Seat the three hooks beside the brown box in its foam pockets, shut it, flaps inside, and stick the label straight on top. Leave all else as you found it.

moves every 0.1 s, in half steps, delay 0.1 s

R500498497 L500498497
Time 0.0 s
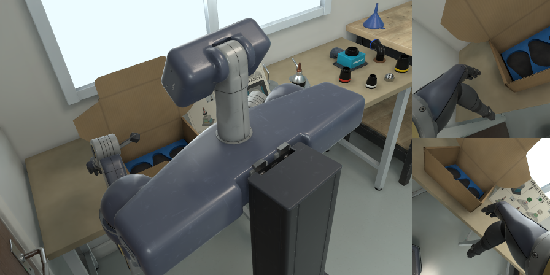C539 R498698484500600500436500577096t515488623i521606624m504606625r487607622l472604602e565704451 L399705464500600500564500423096t515512623i521394624m504394625r487393622l472396602e435706390

E490496
R501500498 L501500498 E466488
E433476
E402465
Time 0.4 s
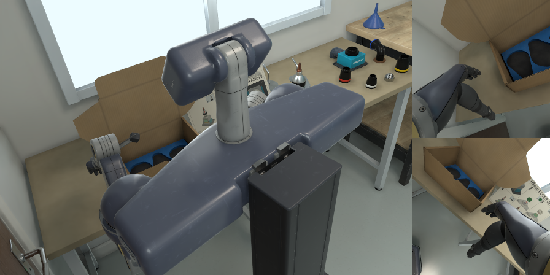C539 R498698484500600500436500577096t515488623i521606624m504606625r487607622l472604602e565704451 L399705464500600500564500423096t515512623i521394624m504394625r487393622l472396602e435706390

E382457
E378456
E391460
E419471
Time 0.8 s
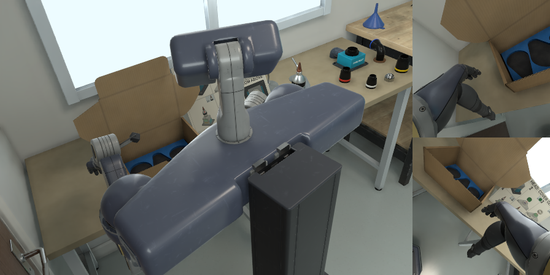C539 R498698484500600500436500577096t515488623i521606624m504606625r487607622l472604602e565704451 L399705464500600500564500423096t515512623i521394624m504394625r487393622l472396602e435706390

hold
hold
hold
hold
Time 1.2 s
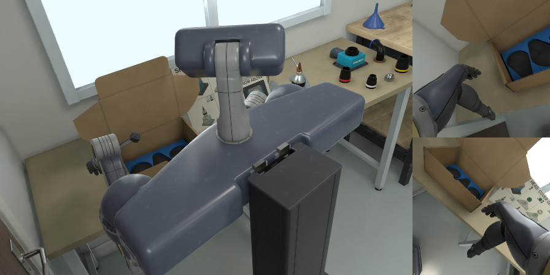C539 R498698484500600500436500577096t515488623i521606624m504606625r487607622l472604602e565704451 L399705464500600500564500423096t515512623i521394624m504394625r487393622l472396602e435706390

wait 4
Ri501500500r500495501
Rm501500500r500472499l501485506
Ri502500500m502500500r501440477l505454502
Rm502500500r502441452l507436478
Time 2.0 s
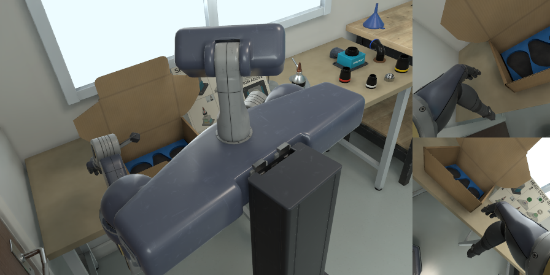C539 R498698484500600500436500577096t515488623i522605624m504606625r487598623l472602604e565704451 L399705464500600500564500423096t515512623i521394624m504394625r487393622l472396602e435706390

Rr504464447l506451454
Rr502491466l504479458
Rl501499479
Rr500501497l500501493
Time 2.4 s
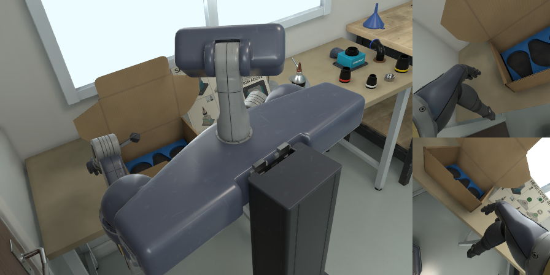C539 R498698484500600500436500577096t515488623i523606624m506606625r490540570l478537567e565704451 L399705464500600500564500423096t515512623i521394624m504394625r487393622l472396602e435706390

Rr500500499l500501497 L501498490
L504498473
Rl501500498 L507496451
Rl501500499 L512494426
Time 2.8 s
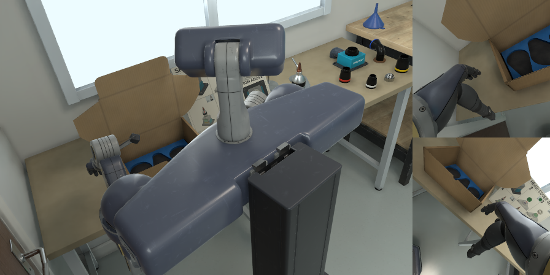C539 R498698484500600500436500577096t515488623i523606624m506606625r490540566l478539561e565704451 L399705461500600500564500423096t515512623i521394624m504394625r487393622l472396602e436706389

L515496407
L516496397
L515494395
L517494395
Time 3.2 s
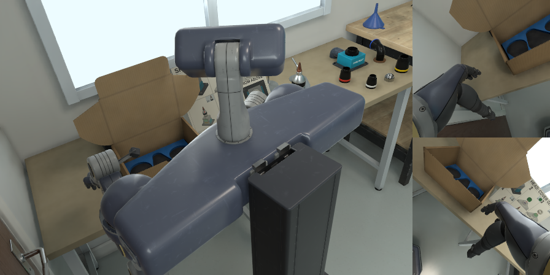C539 R498698484500600500436500577096t515488623i523606624m506606625r490540566l479539560e565704451 L402704443500600500564500423096t515512623i521394624m504394625r487393622l472396602e440711378

L518496396
L516496401
L514496413
L509496434
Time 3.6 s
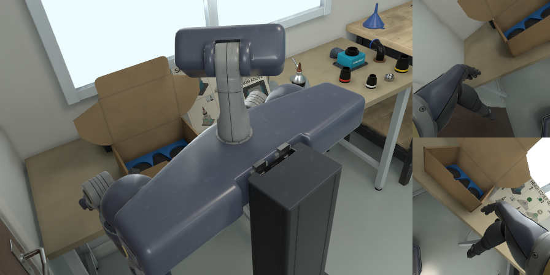C539 R498698484500600500436500577096t515488623i523606624m506606625r490540566l479539560e565704451 L406702421500600501564501423096t515512623i521394624m504394625r487393622l472396602e448714366

L506498459
L503498481
hold
L500500498
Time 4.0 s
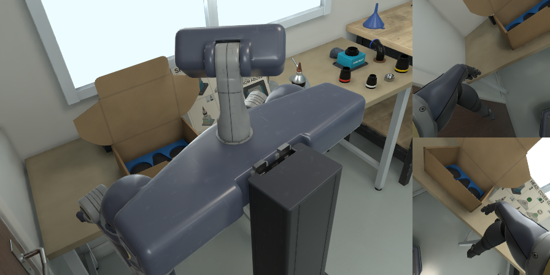C539 R498698484500600500436500577096t515488623i523606624m506606625r490540566l479539560e565704451 L407702411500600500564500423096t515512623i521394624m504394625r487393622l472396602e452715362

hold
B500499501
B500494503
B501485507
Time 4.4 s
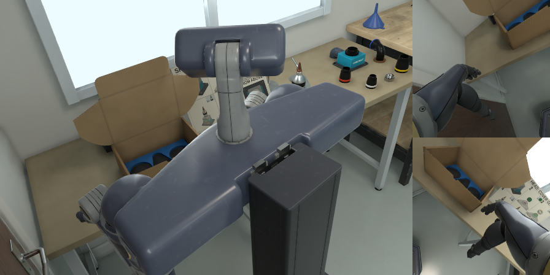C539 R498698484500600500436500577096t515488623i523606624m506606625r490540566l479539560e565704451 L407702411500600500564500423096t515512623i521394624m504394625r487393622l472396602e452715362

B501476511
B502467515
B502460518
B503453521
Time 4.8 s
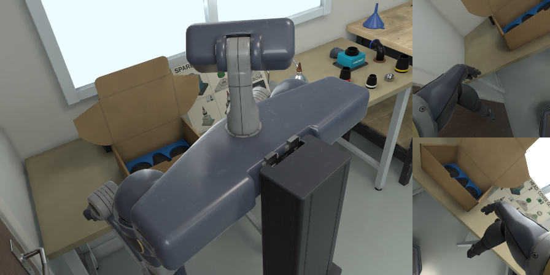C539 R501698490500600500434500575096t515488623i523606624m506606625r490540566l479539560e570704459 L413702414500600500566500425096t515512623i521394624m504394625r487393622l472396602e460715367

B503448524
B504443527
B504439529
B504436530
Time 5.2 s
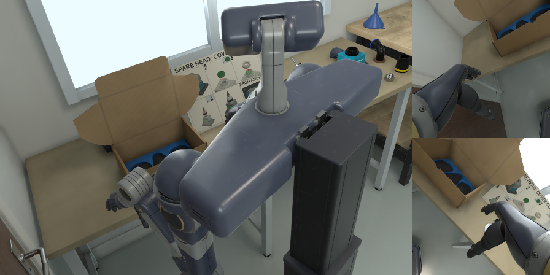C539 R510698505500600500429500570096t515488623i523606624m506606625r490540566l479539560e580704480 L427702423500600500572500430096t515512623i521394624m504394625r487393622l472396602e477715379

B504435530
B504434530
B504435530
B504437530
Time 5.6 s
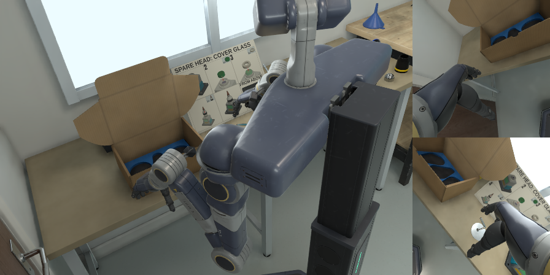C539 R519698525500600500422500563096t515488623i523606624m506606625r490540566l479539560e591704506 L444702436500600500578500437096t515512623i521394624m504394625r487393622l472396602e497715396

B504441528
B504445526
B503450523
R499498494 B502457520
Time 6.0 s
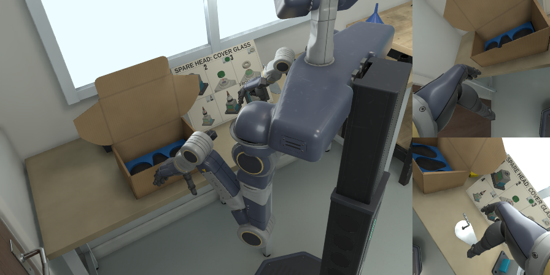C539 R525698544500600500417500556096t515488623i523606624m506606625r490540566l479539560e599704532 L458702449500600500583500444096t515512623i521394624m504394625r487393622l472396602e515715414

B502464517
B502471514
B501480510
B500489505
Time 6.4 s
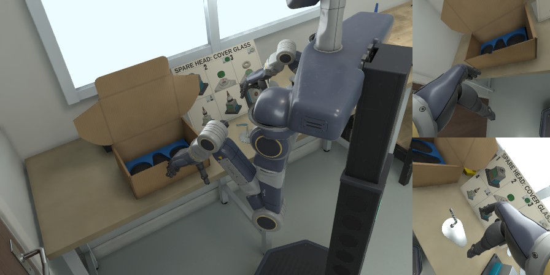C539 R528698556500600500414500551096t515488623i523606624m506606625r490540566l479539560e602704548 L466702457500600500586500449096t515512623i521394624m504394625r487393622l472396602e525715426

hold
hold
hold
hold
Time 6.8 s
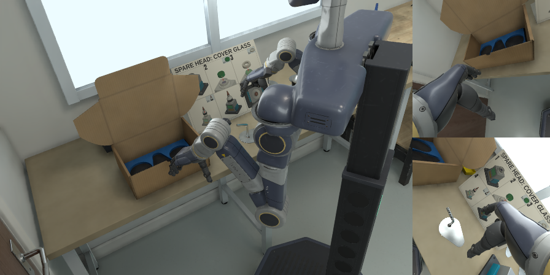C539 R528698558500600500414500551096t515488623i523606624m506606625r490540566l479539560e603704550 L468702458500600500586500450096t515512623i521394624m504394625r487393622l472396602e527715428

hold
hold
hold
hold
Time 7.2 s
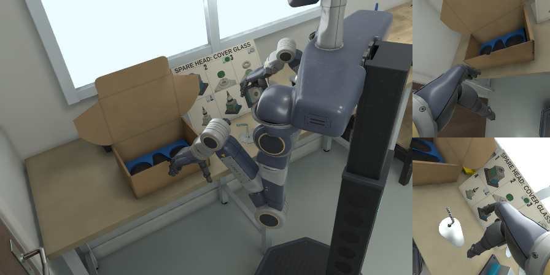C539 R528698558500600500414500551096t515488623i523606624m506606625r490540566l479539560e603704550 L468702459500600500586500449096t515512623i521394624m504394625r487393622l472396602e527715428

hold
E514502
E541507
E569511
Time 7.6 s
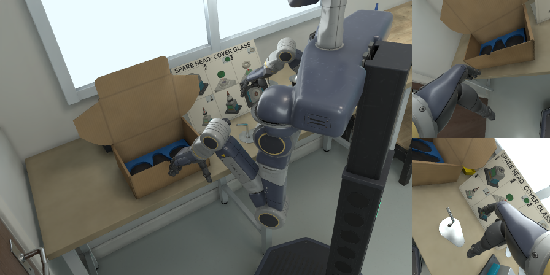C539 R528698558500600500414500551096t515488623i523606624m506606625r490540566l479539560e603704550 L468702458500600500586500449096t515512623i521394624m504394625r487393622l472396602e527715428

E584514
E578513
E552509
hold
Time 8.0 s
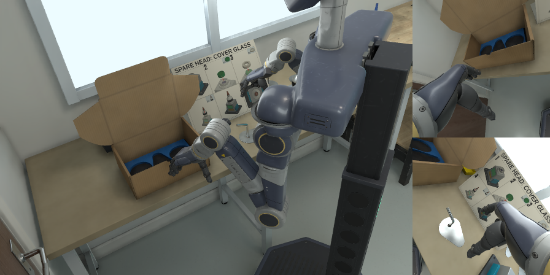C539 R528698558500600500414500551096t515488623i523606624m506606625r490540566l479539560e603704550 L468702458500600500586500449096t515512623i521394624m504394625r487393622l472396602e527715428

hold
hold
hold
hold
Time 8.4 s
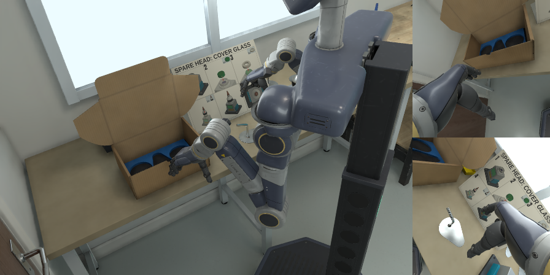C539 R528698558500600500414500551096t515488623i523606624m506606625r490540566l479539560e603704550 L468702458500600500586500449096t515512623i521394624m504394625r487393622l472396602e527715428

hold
R497492510504500501500t500504501i501493501m500496500
R490490525508502499500t500512501i501485501m500488500
R467506538517500497500t500511501i500486501m500488500
R449524550524494498500t500513500i500489500m500488500
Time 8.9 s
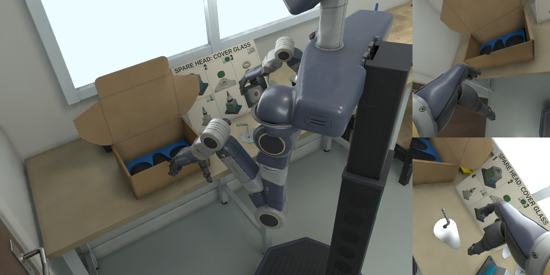C539 R526697562501600505414498551086t515495624i524594626m506599625r490540566l479539560e602702553 L468702458500600500586500449096t515512623i521394624m504394625r487393622l472396602e527715428

R450530565526480499500t500512500i500489500m500488500e512490511
R462528576524468500500t500513500i500489500m500488500e533486506
R490518579520458502500t500514500i500489500m500488500e553482499
R518506574512450504500t500512500i500488500m500488500
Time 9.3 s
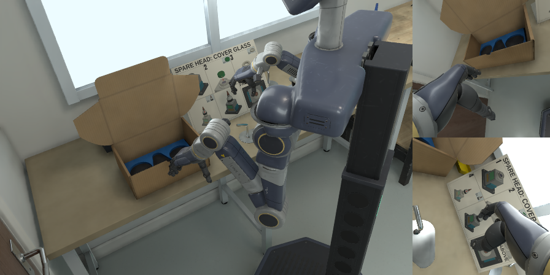C539 R516703578500598522406492534058t515510624i524581626m506584625r490540566l479539560e604700557 L467702458500600500586500449096t515512623i521394624m504394625r487393622l472396602e527715428

R539496575506448505500t500510500i500488500m500488500
R554490576505448504500t500509500i500494500m500488500
R569488579500450500500t500508500i500495500m500495500
R580486580497452498500t500503500m500496500
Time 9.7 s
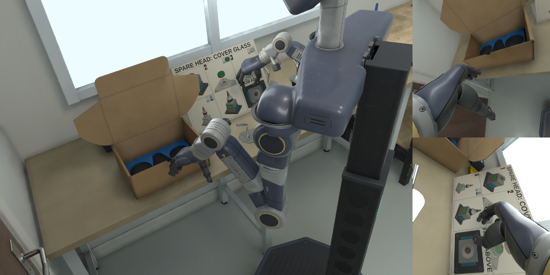C539 R525703595489596525401490495032t515523624i524569626m506570626r490540566l479539560e617693558 L468702458500600500586500449096t515512623i521394624m504394625r487393622l472396602e527715428

R587486578495458496500t500503500
R590488577495466494500t500504499i500496499m500496499r500500499l500500499
R591492576495474489500t500502500i500499500m500499500l500501500e513446537
R587496578497480488500e506442539
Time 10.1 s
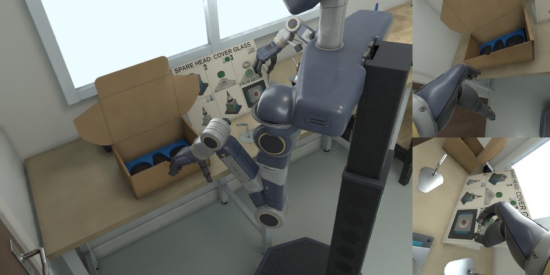C539 R545700612487598517406493467024t515527624i524566625m506566625r490540566l479539559e623682564 L468702459500600500586500449096t515512623i521394624m504394625r487393622l472396602e527715428

R580500585498486486500e494442543
R568504591501490486500i500501500r500500501e479444549
R536512600505494486500e460446555
R501524602508496489500l500499500e437454556
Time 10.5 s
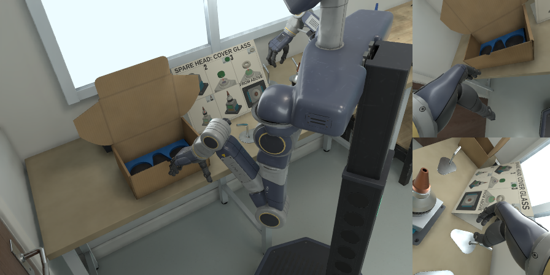C539 R561701632494599515409501458025t515527624i524566626m506567625r490540566l478540560e622670573 L468702459500600500586500449096t515512623i521394624m504394625r487393622l472396602e527715428

R469538584509498494500e428470549
R451546561510500497500
R455542534
R469532515
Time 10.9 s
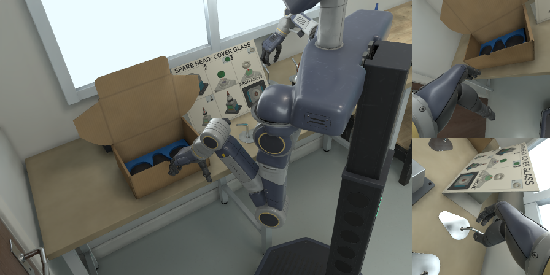C539 R554710649498598519410506456025t515527624i524567626m506567625r490540566l478539560e607663584 L468702459500600500586500449096t515512623i521394624m504394625r487393622l472396602e527715428

R485518504
hold
hold
hold
hold
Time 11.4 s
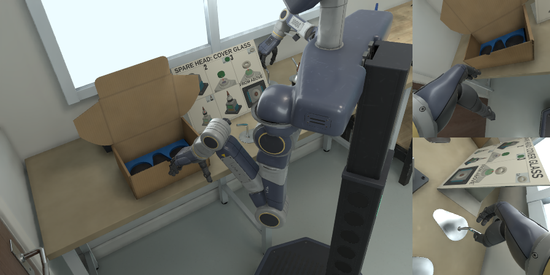C539 R551713651498598520410507457025t515527624i524567626m506567625r490540566l478539560e603663585 L468702459500600500586500449096t515512623i521394624m504394625r487393622l472396602e527715428

R500498497
hold
R499496494
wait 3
R502514497
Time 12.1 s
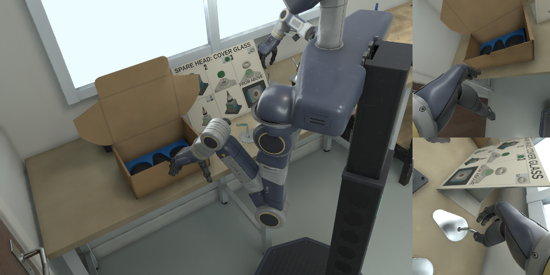C539 R551713650498598520410507457025t515527624i524567626m506567625r490540566l478539560e603664585 L468702459500600500586500449096t515512623i521394624m504394625r487393622l472396602e527715428

R502530497500502500500
R504542495
R505548496
R505544496
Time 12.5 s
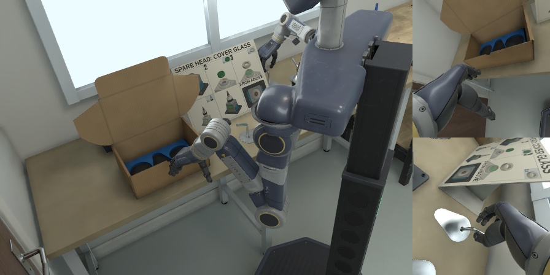C539 R551719650498598520410507458025t515527624i524567626m506567625r490540566l478539560e602666584 L468702459500600500586500449096t515512623i521394624m504394625r487393622l472396602e527715428

R504534495
R502518497
hold
hold
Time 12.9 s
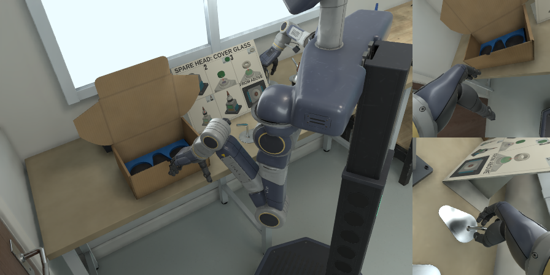C539 R552727650498598520410507458025t515527624i524567626m506567625r490540566l478539560e601669583 L468702459500600500586500449096t515512623i521394624m504394625r487393622l472396602e527715428

Rt500504500i500495500m500496500
Rt500505500m500495500
Rt500505500i500494500m500495500
Rt500505500i500494500m500495500
Rt500504500i500494500m500495500
